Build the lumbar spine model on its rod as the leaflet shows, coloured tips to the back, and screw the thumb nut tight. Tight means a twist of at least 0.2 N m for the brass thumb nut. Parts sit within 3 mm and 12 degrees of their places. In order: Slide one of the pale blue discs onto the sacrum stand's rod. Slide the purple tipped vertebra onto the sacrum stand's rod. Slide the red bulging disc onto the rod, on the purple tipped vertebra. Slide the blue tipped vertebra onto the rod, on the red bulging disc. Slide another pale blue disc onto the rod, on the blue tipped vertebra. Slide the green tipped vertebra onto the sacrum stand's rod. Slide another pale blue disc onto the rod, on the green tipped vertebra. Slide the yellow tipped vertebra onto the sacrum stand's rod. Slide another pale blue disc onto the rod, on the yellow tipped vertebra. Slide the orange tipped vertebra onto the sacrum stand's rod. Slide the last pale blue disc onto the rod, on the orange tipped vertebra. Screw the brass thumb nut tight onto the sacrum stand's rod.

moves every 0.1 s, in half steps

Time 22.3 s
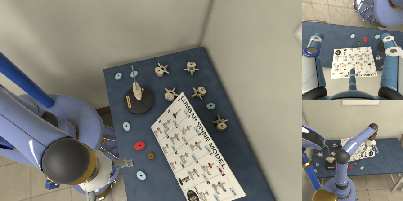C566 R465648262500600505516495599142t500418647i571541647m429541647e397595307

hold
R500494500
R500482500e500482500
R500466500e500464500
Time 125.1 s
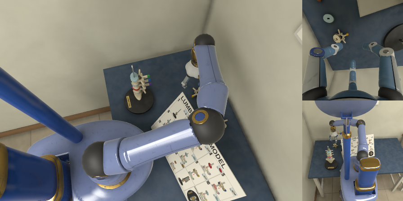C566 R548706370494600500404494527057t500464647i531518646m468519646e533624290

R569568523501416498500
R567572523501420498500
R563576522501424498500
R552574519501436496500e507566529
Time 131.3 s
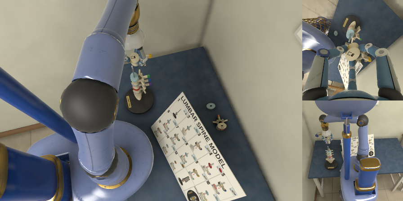C566 R481652365504600502596495527035t500478646i523512646m475513646e474576285

hold
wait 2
R498500500m512494495
R496504501500502500500
R492506502500504498500
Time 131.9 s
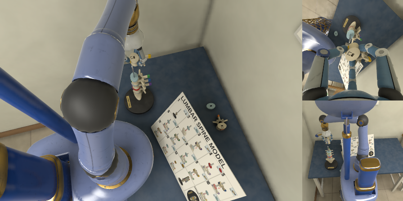C566 R481653365504600502596495527035t500478646i523512646m476513646e474577286

R492506500500504498500
R492504500500504498500
R492504500500504500500
R492506502500504500500
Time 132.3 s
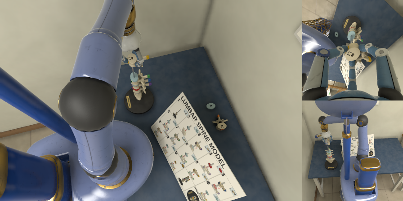C566 R479654365505600501597494524035t500478646i523512646m476513646e473576286

R494506501
R494508499500502498500
R494508499500504498500
R496508499
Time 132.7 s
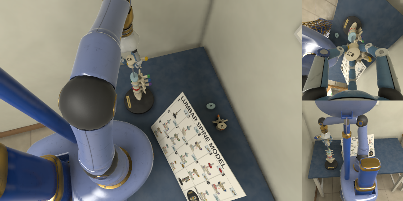C566 R477656365507600501597493521035t500478646i523512646m476513646e473577287

R500508500
R500510500
R500510500
R500510500
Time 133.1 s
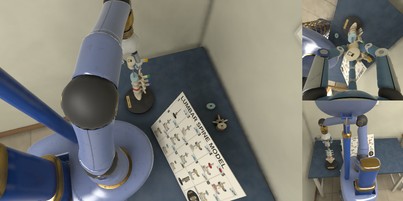C566 R477659365507600501597493521035t500478646i523512646m476513646e474577287

R500510498
R500508498
R500508500
hold
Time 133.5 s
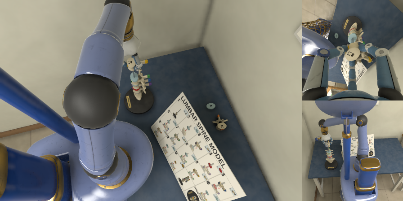C566 R477661365506600501597493521035t500478646i523512646m476513646e475577287

R500502500
R500500500t500506498i490494496
hold
hold
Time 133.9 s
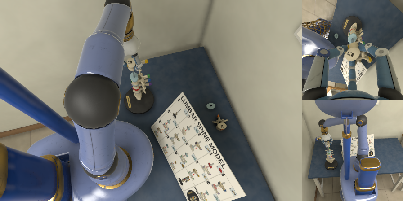C566 R477661365506600501597493521035t500477646i524512646m476513646e475577287

R500508500t500505498i491496497m511495496
R500518500m510496496
R500530500t500504499i492497498m509496497
R498542500
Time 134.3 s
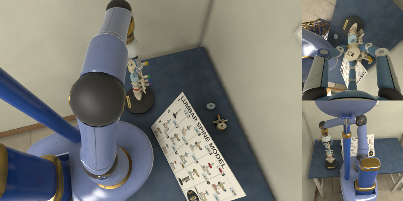C566 R477666365507600501597493521035t500477646i524512646m476513646e477578289

R500552500m508496497
R498554500i492497497e528512516
R498546500e526510512
R500534500502500500500t500503499
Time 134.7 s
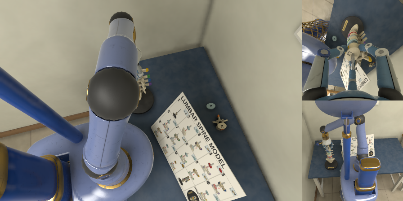C566 R477677365506600501597494521036t500477646i524512646m476513646e483580292

R500524500
R500516500i495498498m506497498
R500508500t500501500i498499500m502499500
Rt500499500i501500500m500501500
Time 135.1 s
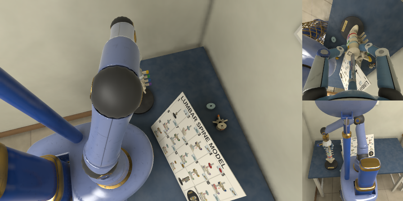C566 R477680365507600501597493521037t500477646i524512647m475514647e484581293

Rt500499500i501501500m499501500
R500500500t500498500i502501500m499501500
Rt500497500i502501500m498501500
Rt500493500i504503500m495503500
Rt500493500i503503500
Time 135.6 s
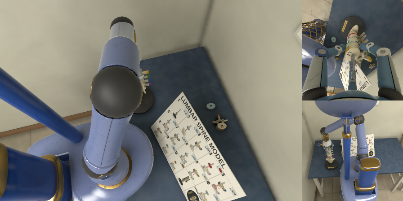C566 R477680365507600501597493521046t500471647i528514647m471516647e484581293

Rm498502500
hold
R500500500t500499500i500502500
R496500499m501500500
R494500499
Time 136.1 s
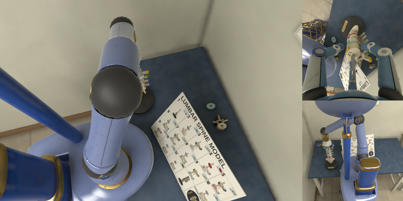C566 R477680365507600501597493521051t500467647i528516647m470517647e484580293

R496498499m501500500
hold
hold
hold
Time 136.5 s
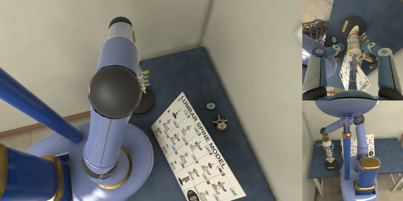C566 R476680365507600501597493521050t500467647i528517647m471517647e483580293

R500484500
R504466499
R514458490500494500500
R532460480498486500500
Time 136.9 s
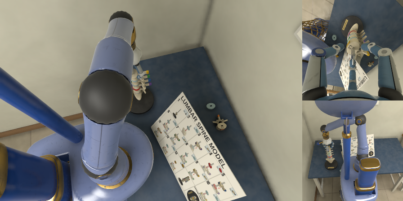C566 R479673364507600502597493525050t500467647i528517647m471517647e480579290

R562472469498478500500e494492465
R589488460500472502500t500497500i503501500m498501500e512498464
R605512467500474502500e545510475
R612530480498478500500e574524491
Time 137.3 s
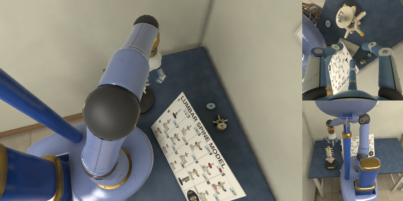C566 R499672356505600503590494542055t500465647i531518647m469518647e483578283

R614544494498484500500t500499500e587536504
R609554501500490498500e589544510
R604562504500494498500
R602568505500496498500
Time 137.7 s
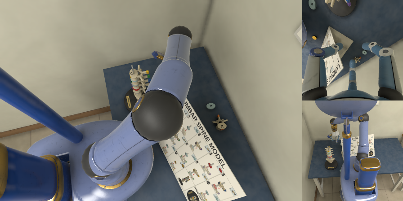C566 R523684356503600503587496549056t500464647i531518647m469518647e503588284

R599572503501496498500
R595576500
R592580497501498498500e565562513
R590582497500498498500e562568512
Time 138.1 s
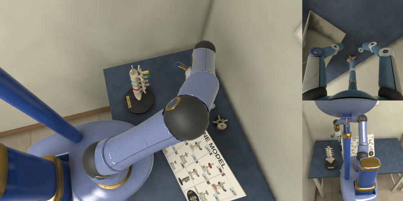C566 R543701356503600503586496551056t500464647i531518647m469518647e518601287

R589582495500498498500
R589584493501498498500
R586586492501496498500
R582588491
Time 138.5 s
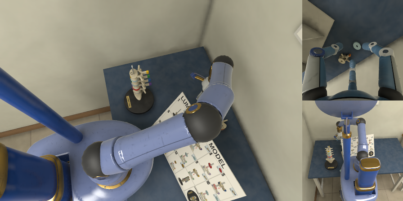C566 R563719354502600503585496553056t500464647i531518647m469518647e530617290

R567584495500498498500
R548576495
R528560497501498496500e518546506
R513540501
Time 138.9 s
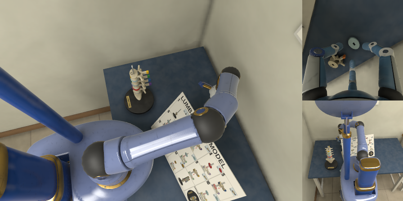C566 R572734353503600503584496554056t500464647i531518647m469518647e536631293

R502520501
hold
hold
R500500500500500500500
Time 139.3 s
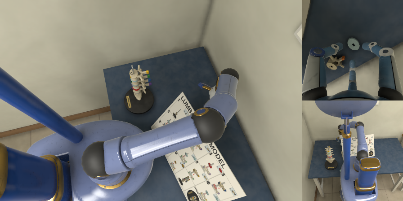C566 R572736353504600504584495554056t500464647i531518647m469518647e536632293

hold
hold
R499510502500492500500
R497522503500482500500
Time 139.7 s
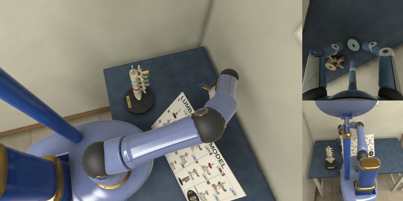C566 R572737353503600504581495558056t500464647i531518647m469518647e536633293

R497532503500480500500
R499534502500484500500
R499532502500490500500
R500524500
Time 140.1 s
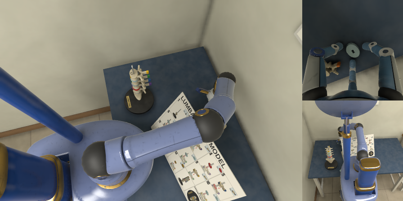C566 R572744353502600504575496566056t500464647i531518647m469518647e537638295

R500512498
hold
hold
Rt500503500i498499500m502499500
Rt500508500i493496500m507496500
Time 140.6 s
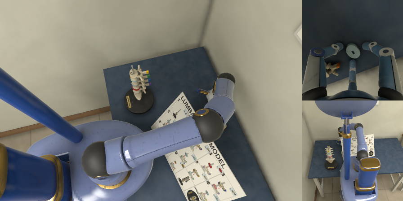C566 R572745353503600504575495566054t500466647i531518646m469518646e537638295

Rt500512500i490494500m510494500
Rt500512500i490494500m510494500
Rt500505500i491495500m506497500
Rt500501500i499500500m501500500
Rt500503498i495498498m505498498
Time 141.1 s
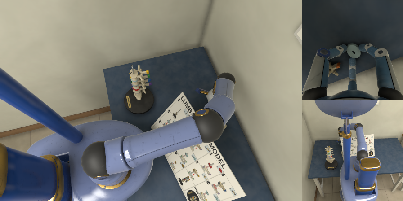C566 R572744353503600504575495566036t500475647i523513647m477513647e537638295

R500502498t500507497i492495496m509496496
R500488498t500509496i489494495m512494495
R498466499500498500500t500508497
R484440504500492500500m510495496
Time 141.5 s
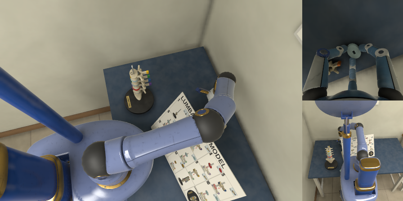C566 R572741353503600504575495566034t500477646i523513646m478512646e537636294

R471422509500484500500i489494495e486448485
R448412514500472500500e482440484
R432410518498460500500e474436486
R421412521498454500500e471438488
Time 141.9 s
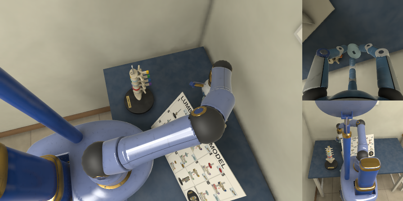C566 R562723356503600505560495580033t500477646i523513646m478512646e532622291

R414414520499452502500
R412416519499452502500
R410416521499452502500
R410416521500452502500
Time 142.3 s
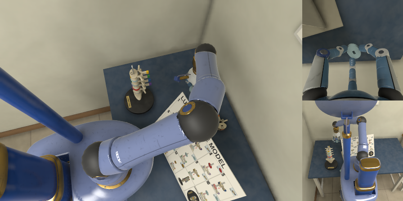C566 R544705360501600505527495596033t500477646i523513646m478512646e525609289

R410416517499452502500e471460490
R409416515499452502500
R411416515499454502500
R411418513499454502500
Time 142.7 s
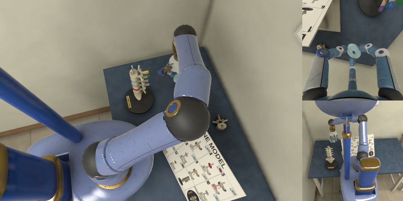C566 R525686364500600505492495600033t500477646i523513646m478512646e517600287

R408420511499452502500m511496496e473474498
R408418510500452502500e475478498
R407416508500454502500e473480500
R407420506499454502500
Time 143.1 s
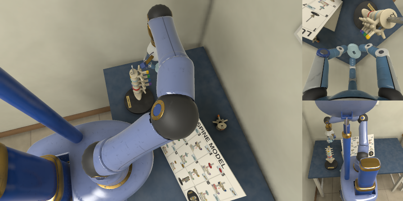C566 R505668366498600504458495591033t500477646i523513646m478512646e510594286

R411426505499456502500
R420440502499460502500
R434458499499468502500
R455480500499478502500
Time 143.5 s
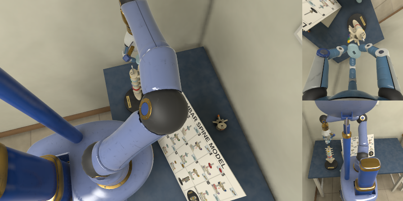C566 R488655367497600503433496575033t500477646i523513646m478512646e505591288

R471496501500486502500
hold
hold
Rm511497496
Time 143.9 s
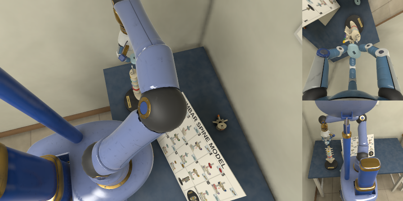C566 R484655367496600503429495570033t500477646i523513646m478512646e505590289

hold
hold
hold
hold
R498500499
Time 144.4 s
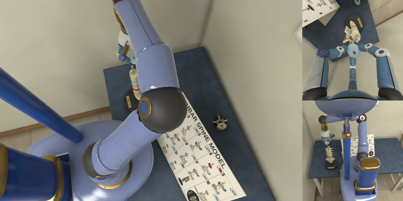C566 R484655367496600503429495570033t500477646i523513646m479513646e505591289

R495504497
R493506496
R493506496e504502501
R493506496
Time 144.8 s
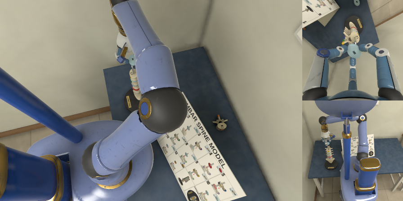C566 R483656366496600503429495570033t500477646i523513646m479513646e505591289

R493506496500498500500
R495508495
R495508495
R495508497
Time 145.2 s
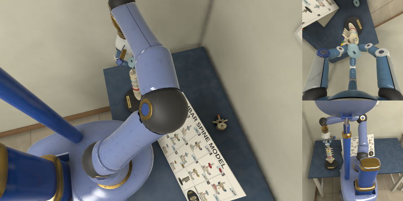C566 R482658365496600503428495570033t500477646i523513646m479513646e506591288

R498510499
R500510498
R500510498
R500510500
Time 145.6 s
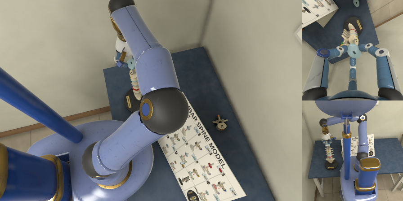C566 R481661365496600503428495570033t500477646i523513646m479513646e506591288

R500510500
R500510500
R500510500
R500506500
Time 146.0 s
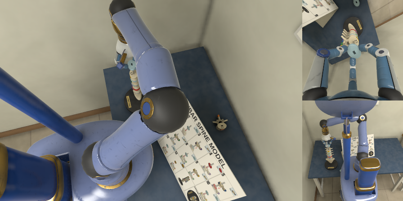C566 R481663365496600503428495570033t500477646i523513646m479513646e506591289

R500502500
hold
hold
R500508500t500505499i489495496m510497497
R500520498t500504499i490496496m509497497
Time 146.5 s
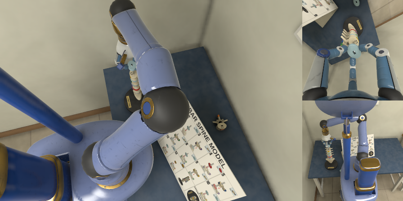C566 R481664365496600503428495570034t500477646i523513646m479513646e507591289

R500532498i490496497m508498497
R500540500t500504499
R500538500t500503499i491496497m507498498
R500532500e511510510
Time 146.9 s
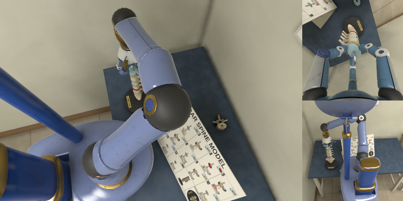C566 R481673365496600503428495570034t500477646i523513646m479513646e508592290

R500524500500500500500i491497497
R500518500t500502499i493498498m505499498
R500510498t500501499i498499499m502499499
Rt500499500i501500500m499500500
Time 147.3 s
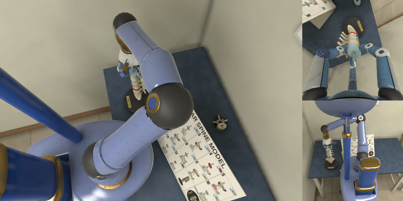C566 R481676365496600502428495570035t500476646i524514646m478513646e509594292

R500500500t500499500m499501500
Rt500498500i502501500m499501500
Rt500497500i502501500m498502500
Rt500493500i505503500m495503500
Ri503502500m496502500
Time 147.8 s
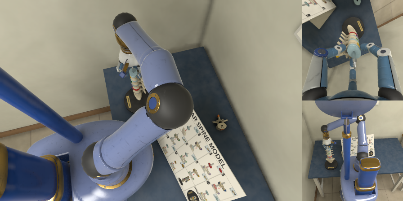C566 R481676365496600502428495570045t500471646i528516646m474515646e509594292

Ri501501500
Rt500498500
Rm499500500
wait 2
R500482500
R503464497
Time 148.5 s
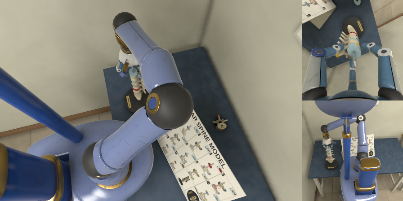C566 R481674365496600502428495570049t500468646i528516646m472516646e509593291

R517458486
R534462471
R563470452500504500500e516504437
R585482441500506500500t500497500i503502500m497502500e525514424
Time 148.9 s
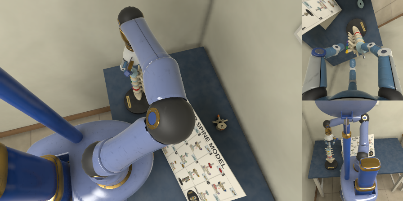C566 R489666359496600503429495570049t500468646i528516646m472516646e510592281

R601492439498508500500e523518425
R610498445498512499500e521520433
R617504454498516499500t500499500e518522446
R622510461498520499500e517522461
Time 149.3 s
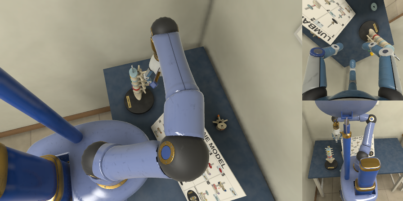C566 R513665347496600503436495576055t500465646i531518647m469518646e515597266

R622520469498522499500e521524475
R621530473500524498500e523526484
R618544476500524498500e525530492
R614556477500524498500e530536497
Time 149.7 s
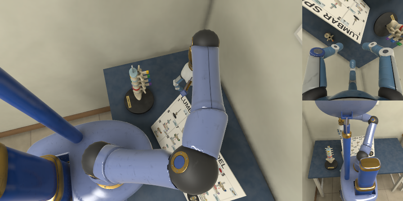C566 R539672340495600504450495586055t500465646i531518647m469518646e520604262

R606568477500524498500e533540498
R597578475499522496500e533542498
R588588473499520496500e533546498
R579596471500520498500e532550497
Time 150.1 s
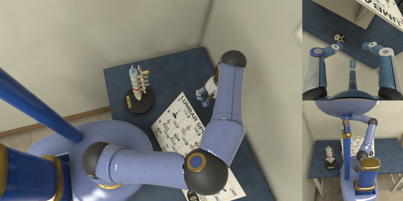C566 R560688334496600504465495594055t500465646i531518647m469518646e528614261

R573602470500518498500e530554497
R567606472499516496500e528558497
R561610471501516496500e528560497
R555610473501514498500e527562500
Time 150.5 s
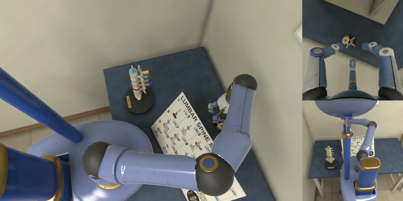C566 R575711327497600504478495597055t500465646i531518647m469518646e535627261

R543602475500512498500e521558503
R531592482499508496500e518552506
R519568491499504496500
R507546496500502498500
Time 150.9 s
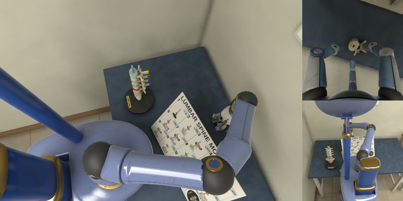C566 R582730323498600504484495599055t500465646i531518647m469518646e539638262

R502522500
hold
hold
hold
hold
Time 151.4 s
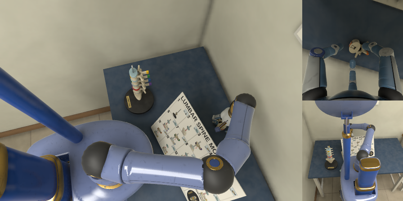C566 R583733323498600504484496599055t500465646i531518647m469518646e539639262

R500514502500502500500
R500528502500504500500
R500532502500504500500
R500532500
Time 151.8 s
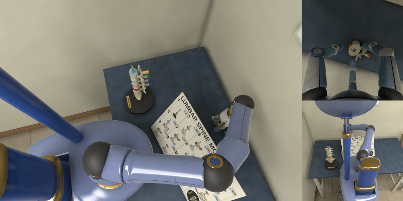C566 R583738324498600504486496599055t500465646i531518647m469518646e540642263

R500528500
R500522500
R500512500
hold
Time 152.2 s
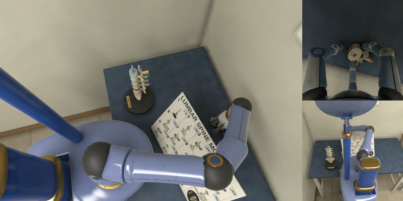C566 R583742324498600504486496599055t500465646i531518647m469518646e540644264

hold
Rt500505500i495497500m504497500
Rt500511500i490494500m509495500
Rt500512500i490494500m510494500
Rt500510500i491495500m510495500
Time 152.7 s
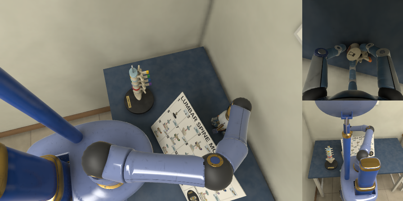C566 R583742324498600504486496599039t500474646i524514647m475514647e540644264

Rt500499499i498499498m502499498
Rt500500498i494498496m506498496
Rt500503497i491496495m509496495
Rt500504498
